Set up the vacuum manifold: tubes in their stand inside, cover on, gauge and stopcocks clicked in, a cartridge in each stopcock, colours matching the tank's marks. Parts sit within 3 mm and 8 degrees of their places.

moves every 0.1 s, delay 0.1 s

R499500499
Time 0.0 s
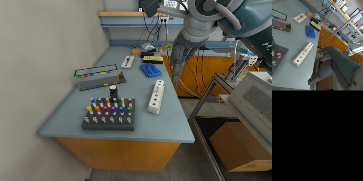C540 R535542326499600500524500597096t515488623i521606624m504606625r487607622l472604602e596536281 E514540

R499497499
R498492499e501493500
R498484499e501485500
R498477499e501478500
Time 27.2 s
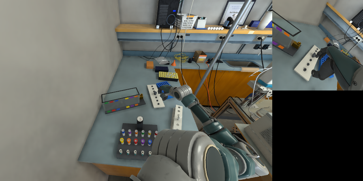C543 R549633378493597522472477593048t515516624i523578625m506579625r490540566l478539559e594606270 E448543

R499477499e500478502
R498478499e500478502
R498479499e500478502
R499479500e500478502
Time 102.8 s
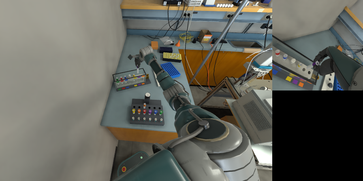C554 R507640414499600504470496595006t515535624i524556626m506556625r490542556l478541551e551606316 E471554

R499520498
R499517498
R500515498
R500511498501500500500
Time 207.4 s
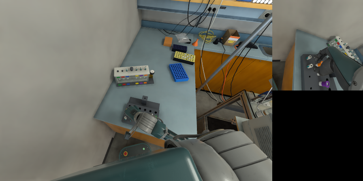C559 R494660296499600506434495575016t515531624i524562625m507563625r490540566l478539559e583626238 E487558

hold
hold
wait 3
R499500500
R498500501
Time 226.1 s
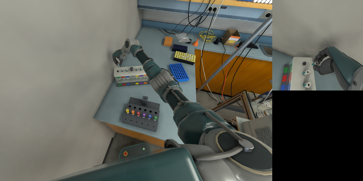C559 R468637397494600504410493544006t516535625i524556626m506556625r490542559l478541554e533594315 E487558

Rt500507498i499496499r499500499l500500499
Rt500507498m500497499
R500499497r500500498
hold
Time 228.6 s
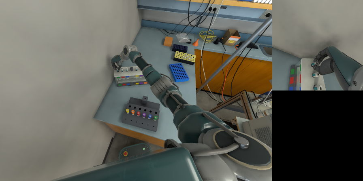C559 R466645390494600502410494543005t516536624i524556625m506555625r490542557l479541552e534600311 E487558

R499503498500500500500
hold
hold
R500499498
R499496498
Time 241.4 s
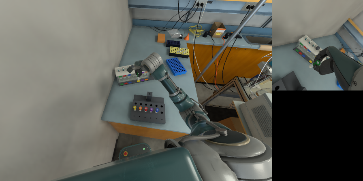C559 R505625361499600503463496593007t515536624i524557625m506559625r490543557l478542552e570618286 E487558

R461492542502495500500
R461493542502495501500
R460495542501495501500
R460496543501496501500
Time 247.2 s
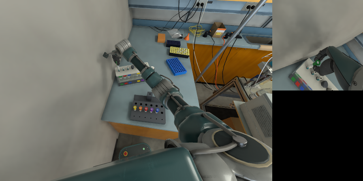C559 R468631392497600503450496586015t515532624i524562625m506563625r490543557l478542552e536602310 E487558

Rr500498504l500499503
Ri500502500r500499506l501498505
hold
R499497498l501499503
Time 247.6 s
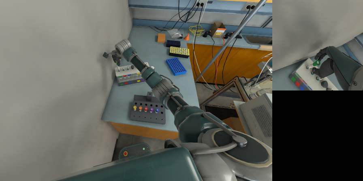C559 R468630392497600503450496586029t515525624i524569625m506569625r490540562l478540556e536602310 E487558

R499488498
R501478496500501500500r500500501l500500501
R511479482500502500500
R521487466500503500500l500500501
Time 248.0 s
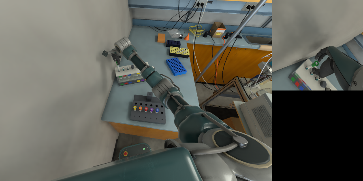C559 R468626391497600503450496587030t515524624i524569625m506569625r490540566l479539559e536601311 E487558

R529500455500504500500
R531508452500505500500
R531515452499506499500
R530518453499507499500
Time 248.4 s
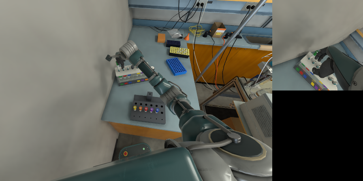C559 R480625373497600504456495590030t515524624i524569625m506569625r490540566l479539560e552613300 E487558

R530520453499507500500e535519468
R530520453499507500500
R530521453499507499500
R529522453499508499500
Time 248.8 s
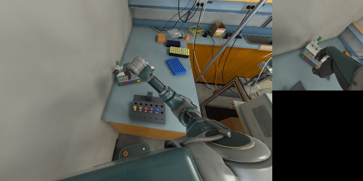C559 R491632357498600504464495593030t515524624i524569625m506569625r490540566l479539560e563619290 E487558

R529523454499508500500
R529523454499507500500
R529524455499506499500
R528525455499506499500
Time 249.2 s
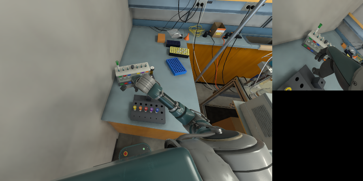C559 R503641339498600504474496596030t515524624i524569625m506569625r490540566l479539560e576623272 E487558

R528526456500506499500e535492454
R527526457500505500500
R523523463500504500500
R517519472499503500500
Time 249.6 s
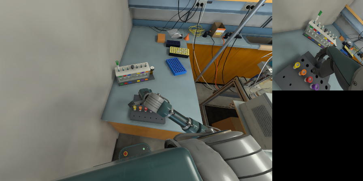C559 R516653320499600504482496598030t515524624i524569625m506569625r490540566l479539560e592620249 E487558

R510513482
R505508490
R502503496
R501502498
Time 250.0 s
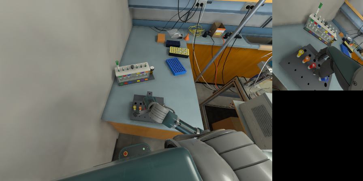C559 R520657313499600503484496599030t515524624i524569625m506569625r490540566l479539560e595618245 E487558

hold
R499500499
hold
hold
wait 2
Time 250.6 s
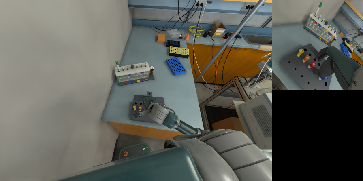C559 R520658313499600503484497599030t515524624i524569625m506569625r490540566l479539560e595617244 E487558

R499500500
hold
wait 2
R499511500501501499500
R499520500
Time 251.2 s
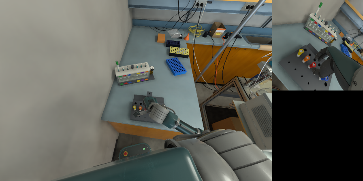C559 R520658313499600503484497599030t515524624i524569625m506569625r490540566l479539560e595617244 E487558

R499521499
R499514499
hold
R499502499
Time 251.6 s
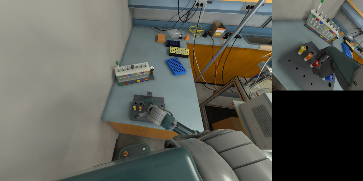C559 R520665314500600504485496599030t515524624i524569625m506569625r490540566l479539560e594619242 E487558

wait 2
Rt500506500i500495500m500495500
Rt500512500i500489500m500489500
Ri500488500m500489500
Rt500504499i500498499m500498499r500500499l500500499
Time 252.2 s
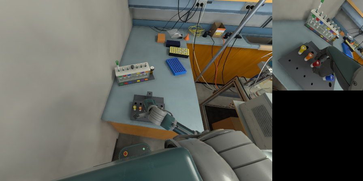C559 R520666313500600504485496599020t515529625i524565625m506564625r490540566l479539560e594619242 E487558

Rt500501500i500498500m500499500r499500500l501500500
Rt500502499i499498500m500498500
Rt501507498i499495499m500495499r500500498l500501499
Rt501509497i499495498m500495498r500500497l500500497
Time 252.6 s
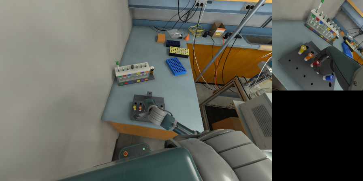C559 R520666313500600504485496599010t515534624i524559626m506560625r490540566l479539559e594619242 E487558

R499494499
R499484499t500507498r500500497l501501497
R498475502r500500497l501501497e505496511
R497471505
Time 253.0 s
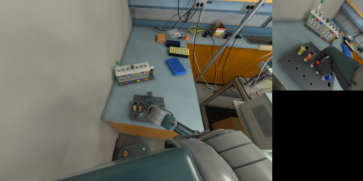C559 R520663313500600504485496599007t515536624i524558625m506558625r490540563l479539556e594618242 E487558

R492470516500499500500r500500497l500500498
R484470529500497500500
R477470541500496500500r500501497l500500498
R475472547500495500500
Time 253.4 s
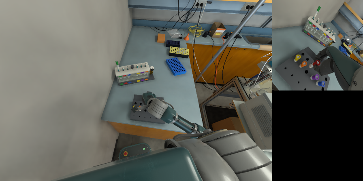C559 R517651320499600504483496598007t515536624i524558625m506558625r490540559l479540553e591620252 E487558

R475475548500494500500
R475477548500494500500r500501499l500501499
R475478547501494500500
R474478548501493500500
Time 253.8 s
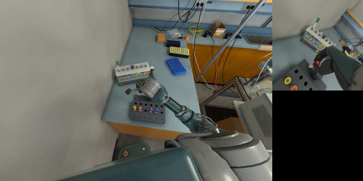C559 R506640342499600503475497597007t515536624i524558625m506558625r490541557l478541552e576622276 E487558

R474480548501493500500r500501499l500501499
R474481549501493500500
R474482548501494500500
R474482549501494500500
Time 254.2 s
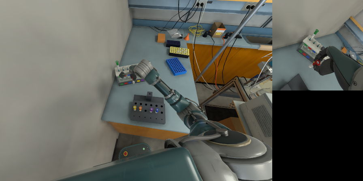C559 R496632362499600503465497594007t515536624i524558625m506558625r490542556l478542551e563616293 E487558

R474484549502494501500
R474485550502494501500
R473487550501494500500
R473489550501495500500
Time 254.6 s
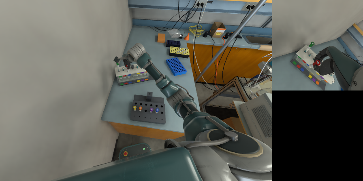C559 R485625383498600504457496590007t515536624i524558625m506558625r490542556l478542551e550606307 E487558

R475492546501496500500
R480496538
R486498527502499500500
R491500515
